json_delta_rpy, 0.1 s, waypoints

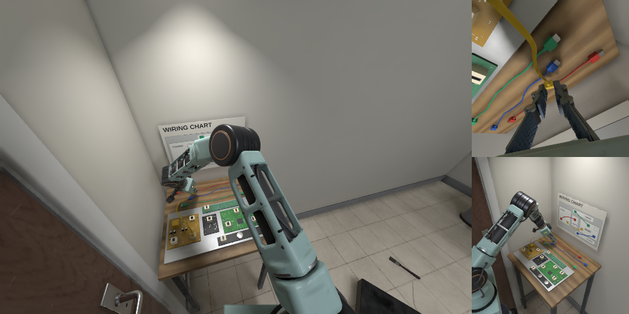R 581 369 62, 50 -4 -86, 24 97 9, 17. Base. Camera 7 135 718, 80 0 -60, 0 -100 0

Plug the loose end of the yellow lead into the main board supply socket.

{"arm": {"position": {"x": -25.6, "y": -36.8, "z": 17.7}, "rotation": {"roll": 6.0, "pitch": 9.5, "yaw": -7.4}, "grip": 0.00}, "base": {"forward": 0.4, "left": 1.0, "turn_left": 0.0}}
